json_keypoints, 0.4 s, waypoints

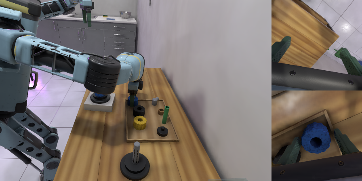R 518 -251 35, 0 0 -100, 56 83 0, 74. L 397 172 357, 0 0 -100, 0 100 0, 110. Base. Camera 174 -893 518, 42 76 -50, 89 -45 7
{"right": {"points": [518.1, -251.1, 154.6, 491.8, -290.1, 34.7, 544.7, -212.6, 34.6]}, "left": {"points": [396.2, 172.0, 476.7, 396.5, 236.8, 356.6, 396.5, 106.8, 356.8]}, "base": [0.0, 0.0, 0.000]}

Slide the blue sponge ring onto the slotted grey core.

{"right": {"points": [517.2, -251.3, 153.7, 504.1, -271.1, 33.7, 530.7, -232.0, 33.7]}, "left": {"points": [396.5, 172.2, 476.4, 396.8, 237.0, 356.3, 396.8, 107.0, 356.5]}, "base": [-0.2, -0.1, 0.000]}
